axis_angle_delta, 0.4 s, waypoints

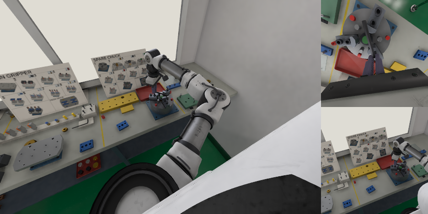R 750 -235 1001, 0 1 -100, -65 76 1, 7. Base. Head -26 49. Camera 241 -34 1463, 60 -29 -75, -44 -90 0

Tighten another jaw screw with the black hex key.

position: 0.0 0.0 0.8; rotation: -0.84 0.28 0.47 0.3; gripper: 0.0
base: 0.0 0.0 0.0
